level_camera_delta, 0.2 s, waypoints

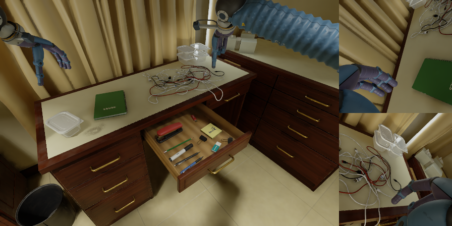R 183 295 691, 0 100 0, 20 0 98, 35, tips 20 16 147, 23 98 142, 7 34 80, -9 32 71. L -436 280 584, 0 100 0, -20 0 -98, 116, tips 15 27 139, 23 -111 142, 6 -111 142, -11 -112 137. Camera 632, -2 64 77, 100 3 0

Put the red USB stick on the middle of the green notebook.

R500499499500500500482t502521498i500500500m500500500r500499501 L500500500500500500500
